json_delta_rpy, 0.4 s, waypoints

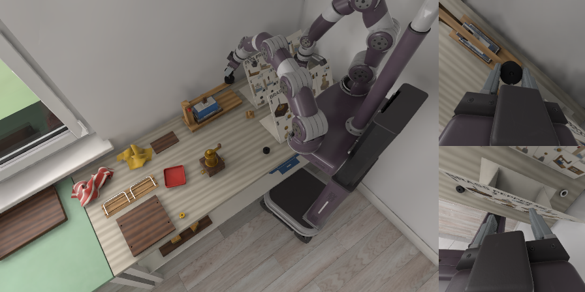R 303 -131 318, 0 0 -100, 32 -95 0, 72. L 636 20 261, 44 15 -88, 31 -95 -1, 46. Base. Camera -148 788 1345, 39 -32 -86, -72 -69 -7

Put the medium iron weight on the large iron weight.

{"right": {"position": {"x": -0.1, "y": 0.0, "z": 0.0}, "rotation": {"roll": -0.2, "pitch": -0.5, "yaw": -0.6}}, "left": {"position": {"x": 1.4, "y": 0.3, "z": -28.0}, "rotation": {"roll": 0.1, "pitch": 0.0, "yaw": 0.0}, "grip": 0.37}, "base": {"forward": -0.6, "left": -0.6, "turn_left": 0.0}}
